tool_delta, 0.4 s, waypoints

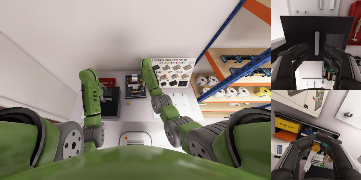R 72 720 483, 0 100 0, 41 0 -91, 0, tips 18 -4 145, 18 5 145, -18 17 145, -18 -16 146. L -251 640 309, 0 100 0, 0 0 100, 46, tips 18 31 147, 18 -31 147, -18 -31 146, -18 31 147. Base. Head 0 60. Camera 827, 0 87 50, 100 0 0

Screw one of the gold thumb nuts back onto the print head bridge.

R502502499501500509500t500527481i500461469m500459473r500543472 L500500500500500500501t500499500i500500499m500500500r500500500 B500500500
